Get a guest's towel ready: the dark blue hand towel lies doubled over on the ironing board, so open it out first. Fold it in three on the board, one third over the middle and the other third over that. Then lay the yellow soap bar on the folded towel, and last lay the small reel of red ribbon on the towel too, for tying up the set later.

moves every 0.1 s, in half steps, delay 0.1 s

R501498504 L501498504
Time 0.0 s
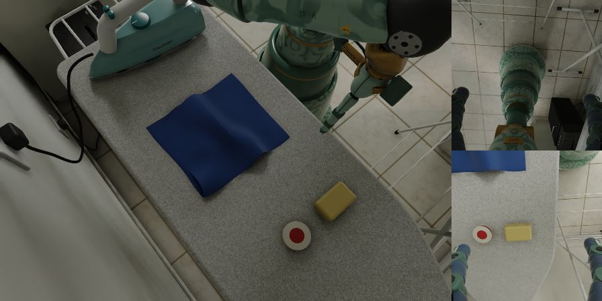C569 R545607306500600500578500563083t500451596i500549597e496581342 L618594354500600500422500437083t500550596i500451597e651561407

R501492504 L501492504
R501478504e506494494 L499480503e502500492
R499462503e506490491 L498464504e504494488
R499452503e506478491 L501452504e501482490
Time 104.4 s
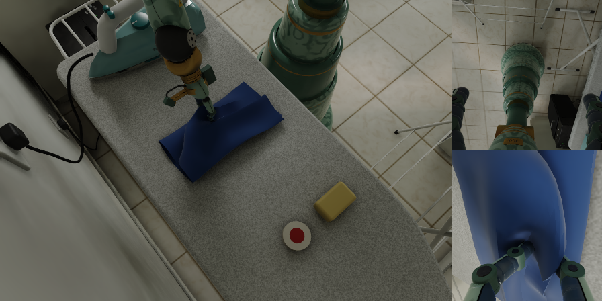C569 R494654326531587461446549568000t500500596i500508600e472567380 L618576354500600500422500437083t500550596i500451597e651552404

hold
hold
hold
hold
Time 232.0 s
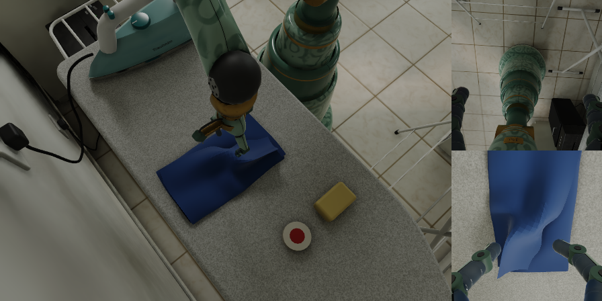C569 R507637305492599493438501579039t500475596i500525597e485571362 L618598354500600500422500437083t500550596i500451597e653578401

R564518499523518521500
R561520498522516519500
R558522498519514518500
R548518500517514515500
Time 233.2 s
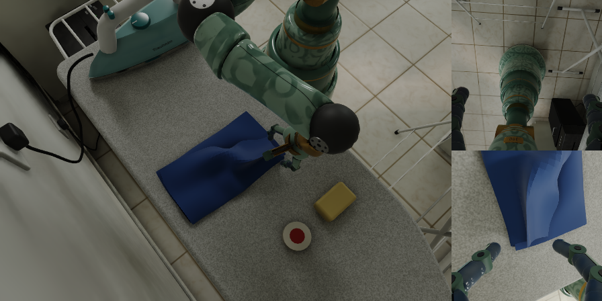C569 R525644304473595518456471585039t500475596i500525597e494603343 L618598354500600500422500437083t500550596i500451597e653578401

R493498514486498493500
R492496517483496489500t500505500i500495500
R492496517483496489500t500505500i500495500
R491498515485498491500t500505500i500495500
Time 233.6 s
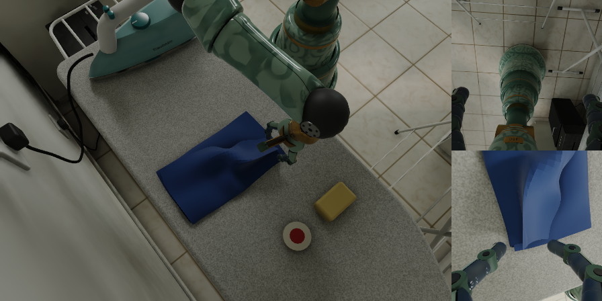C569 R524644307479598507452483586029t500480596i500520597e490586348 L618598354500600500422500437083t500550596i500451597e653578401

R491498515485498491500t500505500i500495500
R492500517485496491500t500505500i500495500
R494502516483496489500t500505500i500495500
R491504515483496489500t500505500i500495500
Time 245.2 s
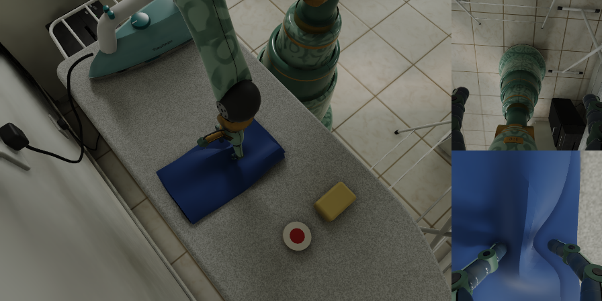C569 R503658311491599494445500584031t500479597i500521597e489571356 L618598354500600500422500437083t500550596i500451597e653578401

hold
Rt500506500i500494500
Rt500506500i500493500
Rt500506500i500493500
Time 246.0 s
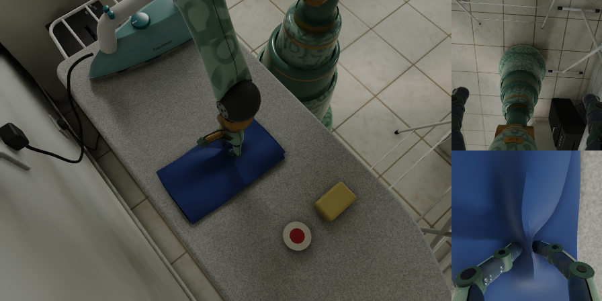C569 R503657311491599494445500584003t500493596i500507597e489571356 L618598354500600500422500437083t500550596i500451597e653578401

Rt500505500i500494500
Rt500506499i500493499
Rt500507499i500492499
hold
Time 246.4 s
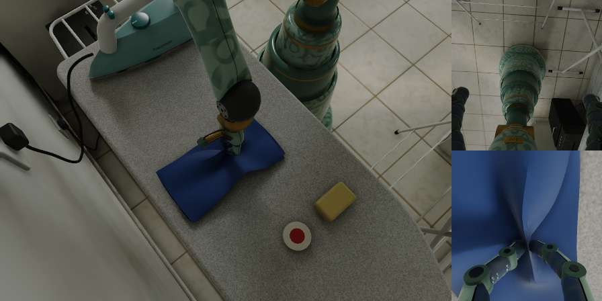C569 R503657311491599494445500584001t500494598i500506599e489571356 L618598354500600500422500437083t500550596i500451597e653578401

Rt500509496i500487494
Rt500515492i500477487
Rt500519489i500472482
hold
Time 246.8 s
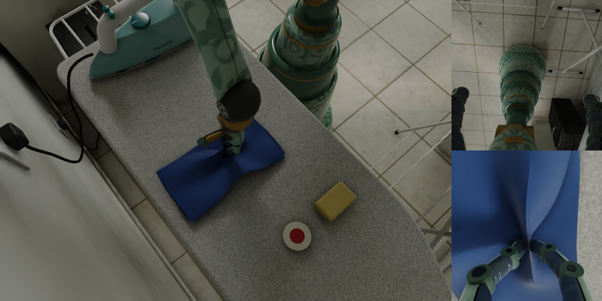C569 R503657311491599494445500584000t500495598i500506599e489571356 L618598354500600500422500437083t500550596i500451597e653578401

hold
hold
R501494504
R501490504
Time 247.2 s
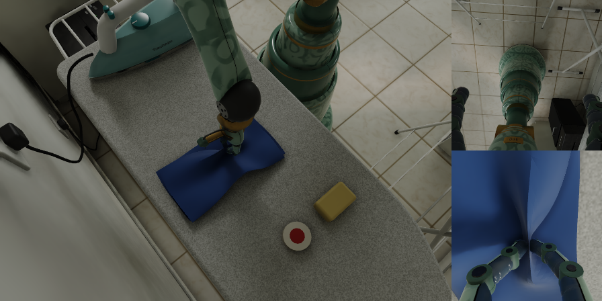C569 R503657311491599494445500584000t500495598i500506599e489570356 L618598354500600500422500437083t500550596i500451597e653578401

R499486503
R499482503
R499484506
R497488507
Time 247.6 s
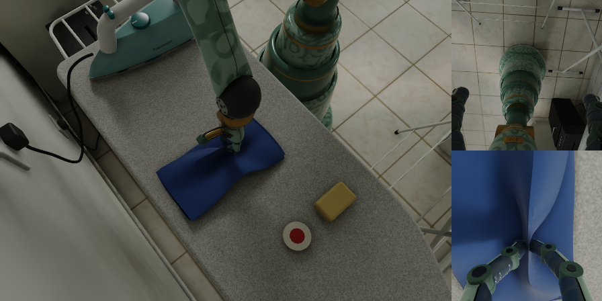C569 R503654311492599494445500584000t500495598i500506599e489568357 L618598354500600500422500437083t500550596i500451597e653578401

hold
hold
hold
hold
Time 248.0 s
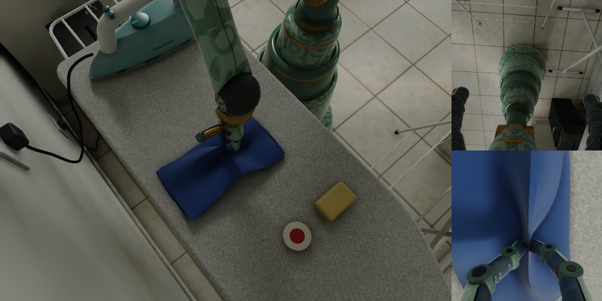C569 R502654311492599494445500584000t500495598i500506599e489568358 L618598354500600500422500437083t500550596i500451597e653578401

Rt500515491i500477485
Rt500500497i500494495
Rt500483499i500515498
Rt500477499i500522498
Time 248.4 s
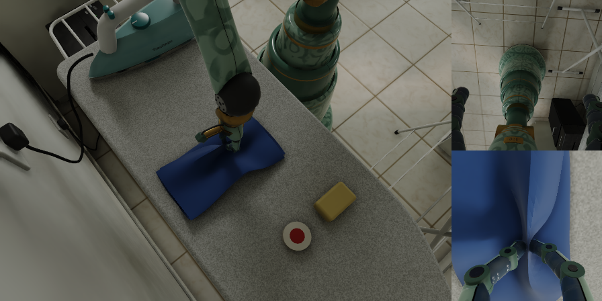C569 R502654311492599494445500584003t500492597i500506597e489568358 L618598354500600500422500437083t500550596i500451597e653578401

Rt500478499i500524499
Rt500489499i500514499
hold
hold
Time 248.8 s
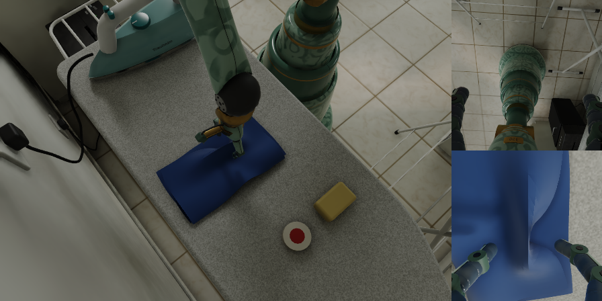C569 R502654311491599494445500584045t500471596i500527596e489568358 L618598354500600500422500437083t500550596i500451597e653578401

hold
hold
R501478504
R501460504
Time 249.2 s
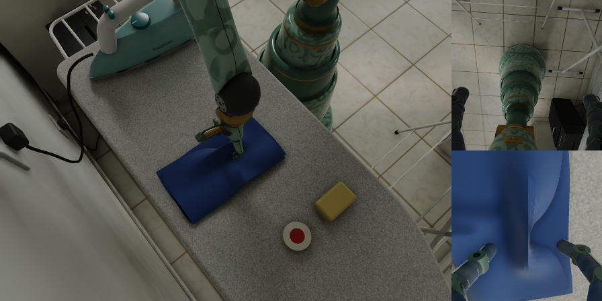C569 R502652311491599494445500584045t500471596i500528596e489567359 L618598354500600500422500437083t500550596i500451597e653578401

R502454503
R501456502
R499462503
R499470503
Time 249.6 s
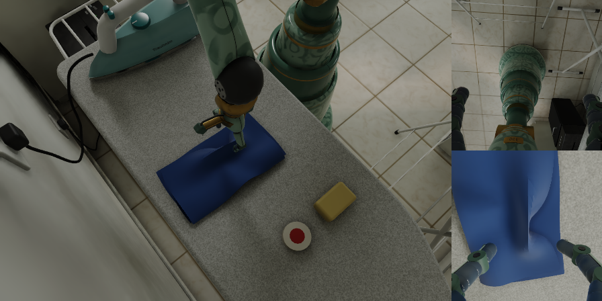C569 R502643311492599494445500584045t500471596i500528596e489563363 L618598354500600500422500437083t500550596i500451597e653578401

R499482503
hold
hold
hold
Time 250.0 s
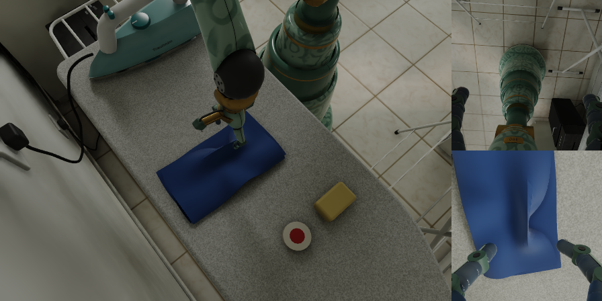C569 R502641311491599494445500584045t500471596i500528596e490562363 L618598354500600500422500437083t500550596i500451597e653578401

R497500514487504492500t500505500i500495500
R495502525477508484500
R494504530474510481500t500505500
R495506529472512483500t500505500i500495500
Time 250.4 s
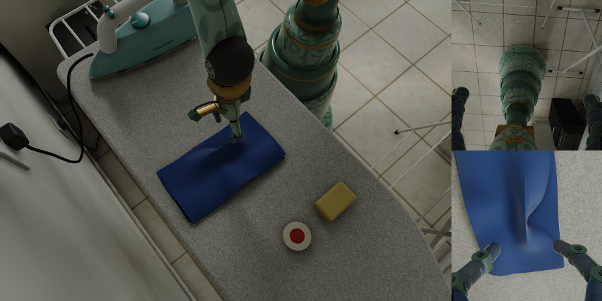C569 R501642315501598481450517585037t500476596i500524596e487559370 L618598354500600500422500437083t500550596i500451597e653578401

R496512527472510483500t500501500i500498500
R496516524473510484500t500506499i500491499
R497518521473510484500t500502500i500498500e499496513
R502520521473508484500t500506499i500493499e471528533
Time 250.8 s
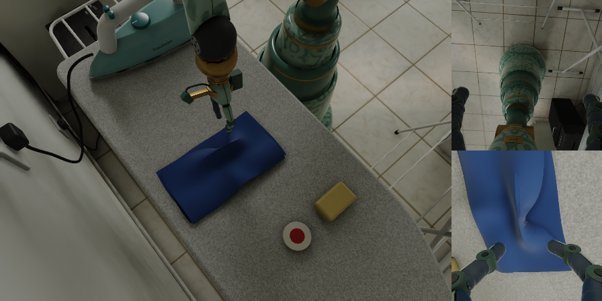C569 R501645319510591461460540583026t500481596i500518596e487558376 L618598354500600500422500437083t500550596i500451597e653578401

R502522518471508485500t500500501i500501501e445568565
R501524516471508485500
R504516509482504490500i500503501
R503504505493502497500t500499500
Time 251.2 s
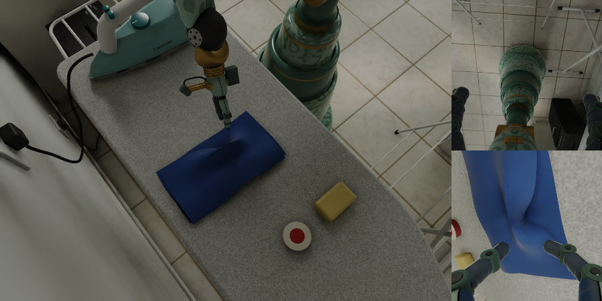C569 R501650322517581444470558576027t500481597i500518597e476573390 L617598354500600500422500437083t500550596i500451597e653578401

hold
R501498502
Rt500505500i500495500
R499500498505496504500
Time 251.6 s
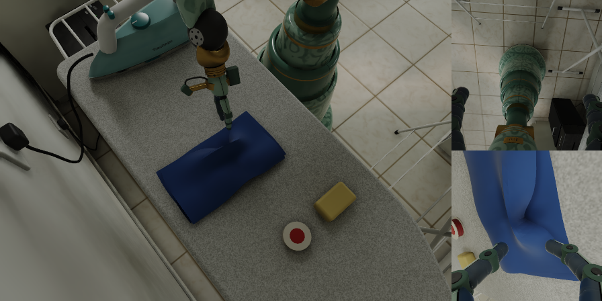C569 R502650322517581444470558575026t500481596i500519597e476573390 L618598354500600500422500437083t500550596i500451597e653578401

R498502494512492507500t500505500i500495500
R499502491513492508500t500505500i500495500
R499502491514492510500t500505500i500495500
R497502492514492510500t500505500i500495500
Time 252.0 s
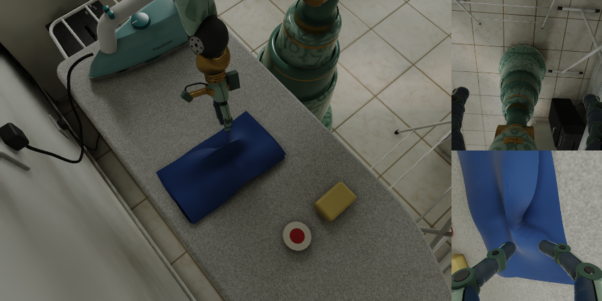C569 R501651320514587453462549579013t500488597i500512597e481566380 L618598354500600500422500437083t500550596i500451597e653578401

R498504494513492508500t500505500i500495500
R499504491513492508500t500505500i500495500
R499504491514494510500t500505500i500494500
R499504491514494510500t500505500i500494500
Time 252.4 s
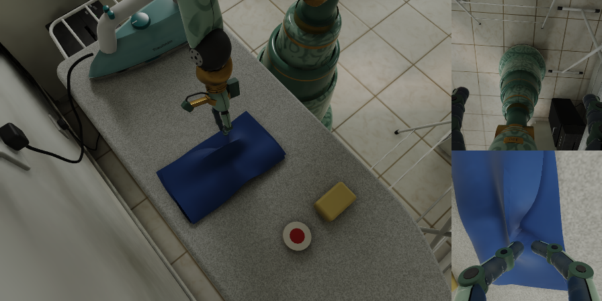C569 R501652317510592463454537581002t500494597i500507597e488560368 L618598354500600500422500437083t500550596i500451597e653578401

R500504493513492508500e501510483
R500504493513492508500t500505497i500492496
R498502494513492508500t500510495i500486492
R501500497508494504500t500507497i500490495
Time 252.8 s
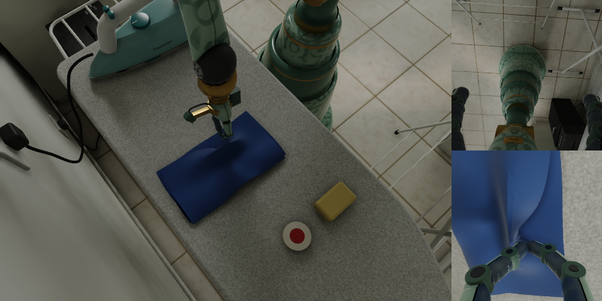C569 R500654315506596473447526581000t500497596i500504597e488562365 L618598354500600500422500437083t500550596i500451597e653578401

R500498500t500505498i500493497
hold
hold
R505508497i500493497
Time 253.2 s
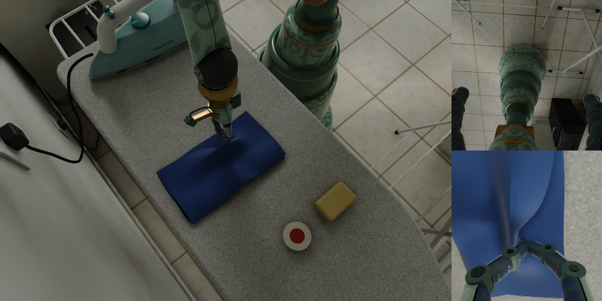C569 R500654315506596474446525581000t500497597i500504597e488563365 L618598354500600500422500437083t500550596i500451597e653578401

R509516492
R513514487t500504498
R515508483t500506497i500491495
R516508485t500509495i500487493
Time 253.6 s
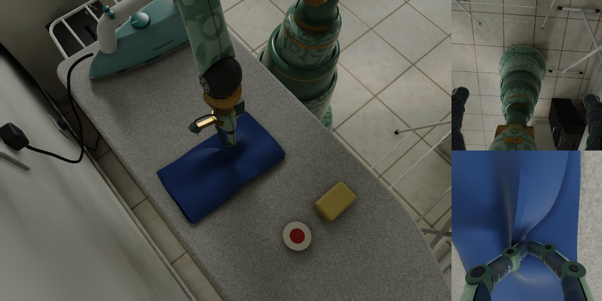C569 R503657312506596474446525581000t500497596i500504597e488566361 L618598354500600500422500437083t500550596i500451597e653578401

R513510487i500486493
R511512491
R507512493
R503508498
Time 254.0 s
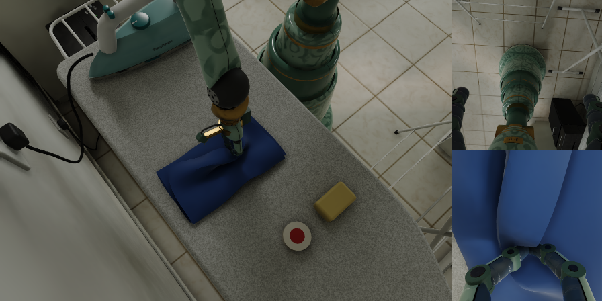C569 R505660309506596474446525581000t500498596i500503597e489569358 L618598354500600500422500437083t500550596i500451597e653578401

R499504503
R497504507
R495502511
R493502514501500502500
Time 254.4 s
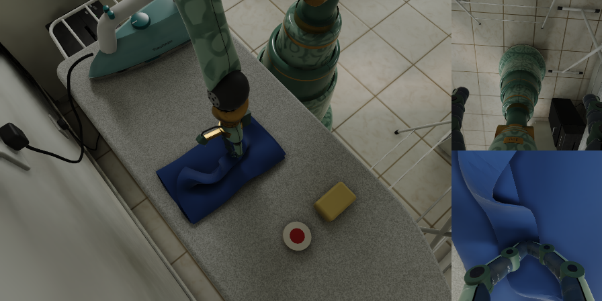C569 R505660309506596474447525581000t500497596i500503597e489569358 L618598354500600500422500437083t500550596i500451597e653578401

R489502517
R488500518
R489498517
hold
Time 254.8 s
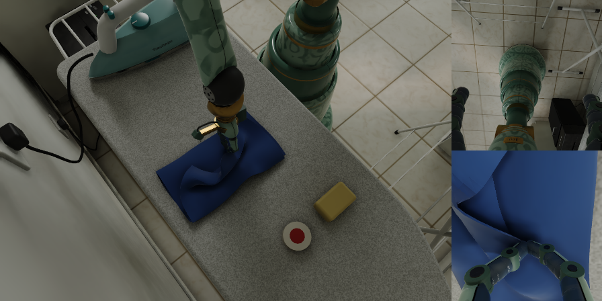C569 R502661312505597474446524581000t500497596i500503597e489567359 L618598354500600500422500437083t500550596i500451597e653578401

hold
hold
hold
R501498504
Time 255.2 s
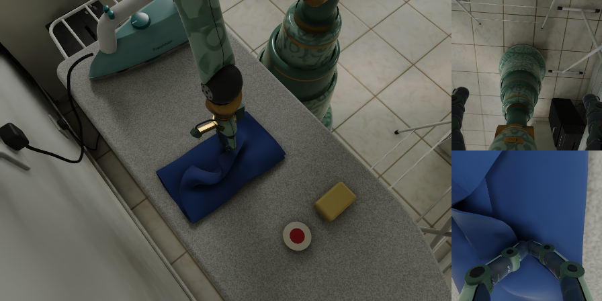C569 R502661312505597474446524581000t500497596i500503597e489567359 L618598354500600500422500437083t500550596i500451597e653578401

R499488506t500507497i500490494
R494470509t500498499i500500497
R488460510495500496500t500487500i500512499
R481462510489502490500t500484500i500515500
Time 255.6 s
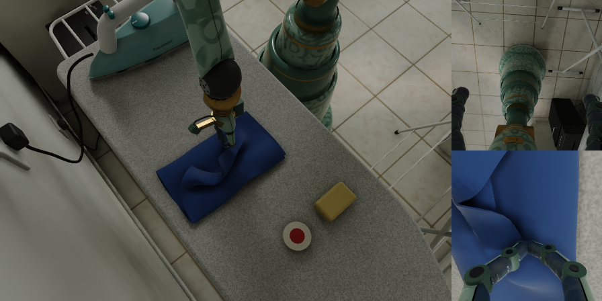C569 R501656314506596473447526581001t500494596i500505596e488564363 L618598354500600500422500437083t500550596i500451597e653578401

R475466509484502487500i500514501
R471472510479502483500
R471476510476504482500
R471478510476504482500
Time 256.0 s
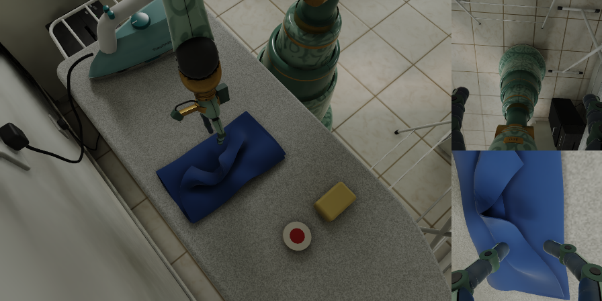C569 R495649315517590459453544577027t500481596i500518597e481566377 L618598354500600500422500437083t500550596i500451597e653578401

R478484507483502485500
R492492505
hold
R501498502
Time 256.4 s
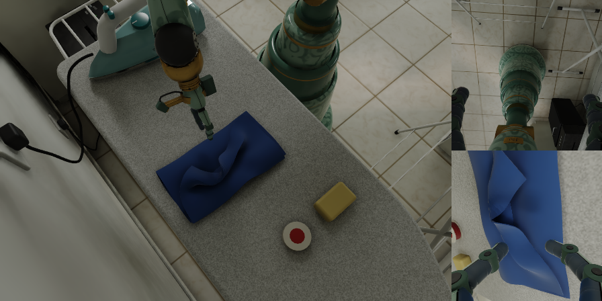C569 R492647315522585453457552573027t500481596i500519597e477572385 L618598354500600500422500437083t500550596i500451597e653578401

hold
R494500494497504499500
R482504480494514499500
R475506469493520497500
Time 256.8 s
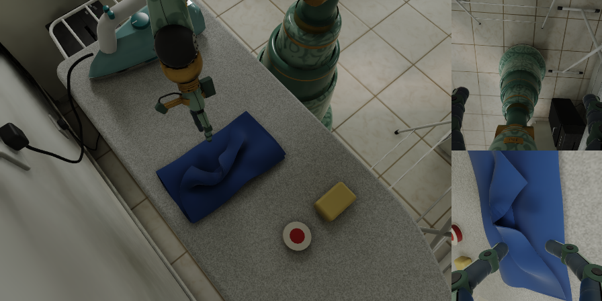C569 R491648313521584450461554574028t500481596i500519597e477572384 L618598354500600500422500437083t500550596i500451597e653578401

R471508466493520497500
R473506470494518499500
R479504475494514499500
R487502484496510498500
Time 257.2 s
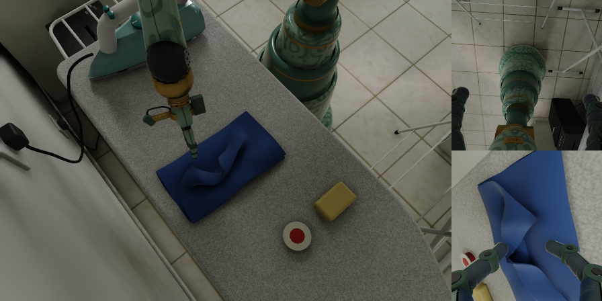C569 R485650306515582444472558577028t500481596i500519597e477574379 L618598354500600500422500437083t500550596i500451597e653578401

R494500494
hold
hold
R495502496498490501500
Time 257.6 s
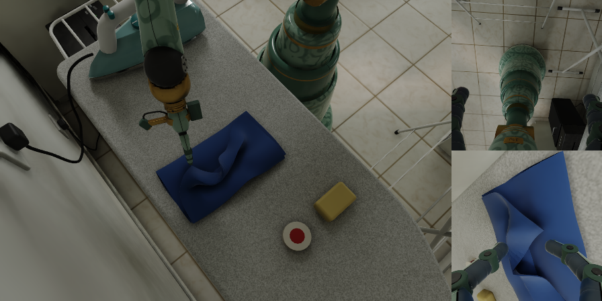C569 R484650304514581443474558577028t500481596i500519597e477575378 L618598354500600500422500437083t500550596i500451597e653578401

R491508487498482501500
R488510482500478500500
R489510483501476502500
R492510484501478502500
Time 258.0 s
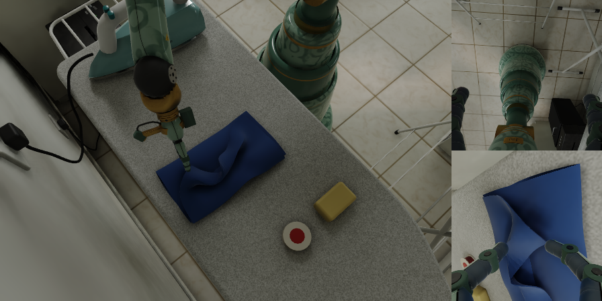C569 R482652300523581446461558572028t500481596i500519597e474586379 L618598354500600500422500437083t500550596i500451597e653578401

R493512483500480500500
R500514481499486498500
R506514484500492500500
R513510484
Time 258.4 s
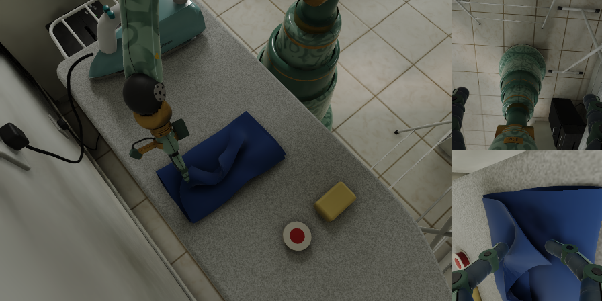C569 R482656296529581449454558567028t500481596i500519597e475592375 L618598354500600500422500437083t500550596i500451597e653578401

R520504482
R522502483
R520500487
R510498493
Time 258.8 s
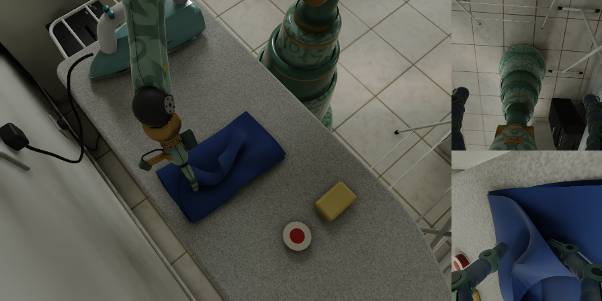C569 R486657292529581449454558567028t500481596i500519597e476592370 L618598354500600500422500437083t500550596i500451597e653578401

R504498499
hold
hold
hold
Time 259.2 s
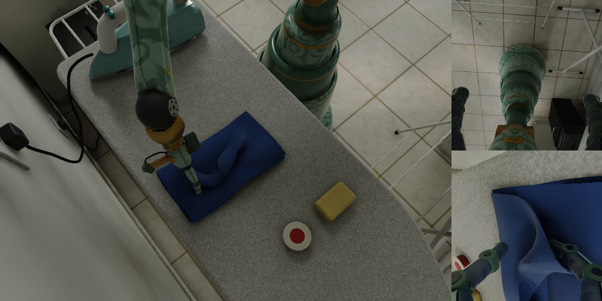C569 R487657292528581449454558567028t500481596i500519597e476592370 L618598354500600500422500437083t500550596i500451597e653578401

R501490504t500505500i500495500
R499482506
R497486507
Rt500505500i500495500
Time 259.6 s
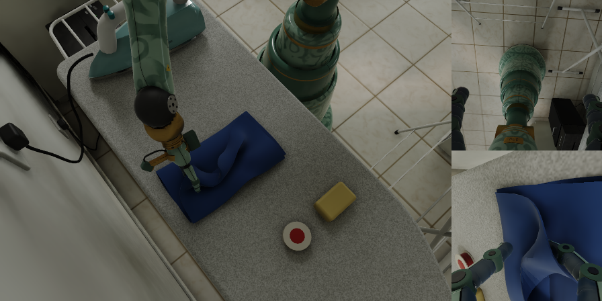C569 R486655292528581449454558567019t500485596i500515597e476591371 L618598354500600500422500437083t500550596i500451597e653578401

R499498506i500495500
R499498506t500504500i500495500
R497498507t500504500i500495500
Rt500505500i500495500
